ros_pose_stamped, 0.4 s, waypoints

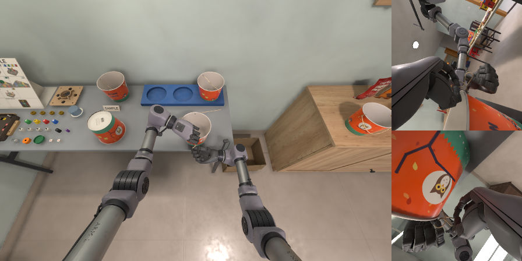R 487 14 922, 4 69 72, 4 72 -70, 0, tips 14 41 109, 21 49 110, 5 45 64, -12 42 57, -28 39 52. L 523 -10 945, 5 -69 -72, 70 54 -47, 0, tips 15 -40 108, 21 -49 109, 5 -44 66, -12 -42 59, -27 -39 54. Base. Head 0 62. Camera 224 0 1596, 47 0 -88, 0 -100 0
right_pose: {position: {x: 0.4866, y: 0.0145, z: 0.9222}, orientation: {x: -0.375, y: 0.012, z: -0.027, w: 0.926}}
right_gripper: {position: 0.0000}
right_thumb: {thumb_x: 0.0144, thumb_y: 0.0411, thumb_z: 0.1089}
right_index: {index_x: 0.0210, index_y: 0.0491, index_z: 0.1101}
right_middle: {middle_x: 0.0050, middle_y: 0.0449, middle_z: 0.0641}
right_ring: {ring_x: -0.0117, ring_y: 0.0420, ring_z: 0.0573}
right_little: {little_x: -0.0276, little_y: 0.0395, little_z: 0.0521}
left_pose: {position: {x: 0.5232, y: -0.0100, z: 0.9446}, orientation: {x: 0.341, y: 0.862, z: -0.338, w: 0.161}}
left_gripper: {position: 0.0000}
left_thumb: {thumb_x: 0.0153, thumb_y: -0.0404, thumb_z: 0.1083}
left_index: {index_x: 0.0210, index_y: -0.0488, index_z: 0.1090}
left_middle: {middle_x: 0.0050, middle_y: -0.0436, middle_z: 0.0663}
left_ring: {ring_x: -0.0116, ring_y: -0.0417, ring_z: 0.0591}
left_little: {little_x: -0.0274, little_y: -0.0389, little_z: 0.0535}
base: {forward: 0.0000, left: 0.0000, turn_left: 0.000}
head: {pan: 0.001, tilt: 1.083}

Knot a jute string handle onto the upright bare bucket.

right_pose: {position: {x: 0.4865, y: 0.0145, z: 0.9221}, orientation: {x: -0.376, y: 0.013, z: -0.026, w: 0.926}}
right_thumb: {thumb_x: 0.0161, thumb_y: 0.0462, thumb_z: 0.1064}
right_index: {index_x: 0.0211, index_y: 0.0438, index_z: 0.1067}
right_middle: {middle_x: 0.0050, middle_y: 0.0450, middle_z: 0.0640}
right_ring: {ring_x: -0.0115, ring_y: 0.0420, ring_z: 0.0572}
right_little: {little_x: -0.0272, little_y: 0.0388, little_z: 0.0528}
left_pose: {position: {x: 0.5221, y: -0.0110, z: 0.9435}, orientation: {x: 0.341, y: 0.862, z: -0.338, w: 0.161}}
left_thumb: {thumb_x: 0.0164, thumb_y: -0.0447, thumb_z: 0.1063}
left_index: {index_x: 0.0210, index_y: -0.0444, index_z: 0.1062}
left_middle: {middle_x: 0.0050, middle_y: -0.0436, middle_z: 0.0667}
left_ring: {ring_x: -0.0114, ring_y: -0.0410, ring_z: 0.0596}
left_little: {little_x: -0.0272, little_y: -0.0389, little_z: 0.0534}
base: {forward: 0.0000, left: 0.0002, turn_left: 0.000}
